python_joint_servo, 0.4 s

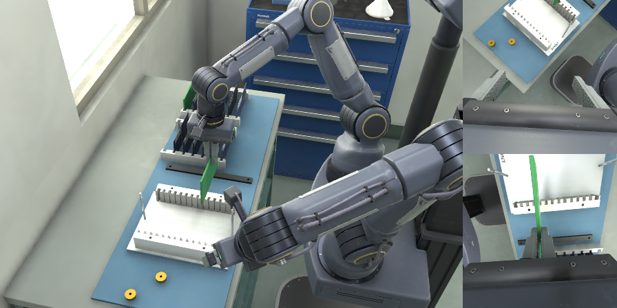R joints -24 37 18 85 -25 72 -40, 442 23 189, 0 5 -100, 100 -1 0, 4. L joints 24 -15 -11 107 13 76 -93, 310 352 272, 33 -42 -85, -79 -61 0, 110. Torso joints 532. Base. Camera 197 908 1058, 16 -72 -68, -98 -22 0
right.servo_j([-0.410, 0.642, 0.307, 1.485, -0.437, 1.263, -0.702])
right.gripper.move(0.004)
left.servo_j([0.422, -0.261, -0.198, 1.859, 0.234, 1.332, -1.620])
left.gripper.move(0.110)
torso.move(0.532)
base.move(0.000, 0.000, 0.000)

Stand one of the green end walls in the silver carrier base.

right.servo_j([-0.567, 0.701, 0.329, 1.554, -0.431, 1.163, -0.499])
right.gripper.move(0.000)
left.servo_j([0.422, -0.260, -0.198, 1.859, 0.234, 1.331, -1.620])
